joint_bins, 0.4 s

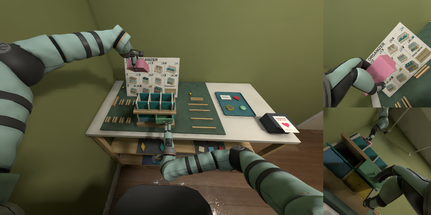R joints 48 20 -96 95 80 126 -115, 445 -13 882, 89 1 -46, 46 -3 89, 56, tips 13 5 105, 18 74 106, 3 73 105. L joints 104 48 -92 67 -119 64 -148, 687 169 1123, 9 1 -100, -100 0 -9, 10, tips 13 -27 104, 18 -49 104, 4 -50 103. Torso joints 286. Base. Camera 119 4 1414, 68 3 -73, 4 -100 0

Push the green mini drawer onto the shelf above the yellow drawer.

135 128 125 123 136 128 135 178 128 128 128 128 128 128 128 128 128 128 128 128 128 128 128 128 0 128 128 128 128 128 128 128 128 128 128 128 128 128
